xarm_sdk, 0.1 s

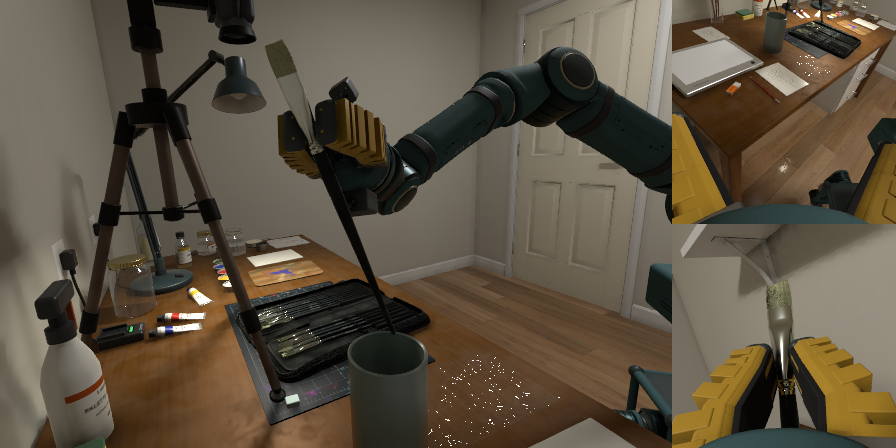R 566 -712 398, 95 -9 31, -5 -99 -13, 8. L 521 83 328, -11 -95 -30, -99 12 2, 87. Camera 825 -604 383, -92 -33 -21, -33 94 -6
right.set_servo_cartesian([566.4, -711.9, 398.4, -23.6, -70.3, -160.5])
right.set_gripper_position(83)
left.set_servo_cartesian([521.2, 83.0, 327.9, 177.0, -72.4, -93.8])
left.set_gripper_position(848)

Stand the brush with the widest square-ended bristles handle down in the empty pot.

right.set_servo_cartesian([565.5, -711.5, 394.3, -23.0, -70.1, -161.0])
right.set_gripper_position(27)
left.set_servo_cartesian([521.3, 83.1, 327.8, 177.0, -72.4, -93.8])
